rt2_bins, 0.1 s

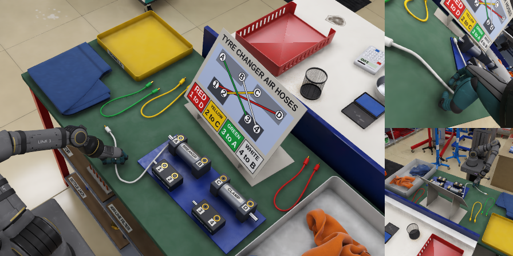R 405 192 -2, 0 1 -100, 83 -55 0, 10, tips 15 24 90, 15 55 91, 5 36 62. Base. Camera 36 -594 1315, 41 45 -80, 77 -63 4

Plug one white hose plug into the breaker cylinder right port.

0 128 128 129 128 128 128 224 128 128 128 128 128 128 128 128 128 128 128 128
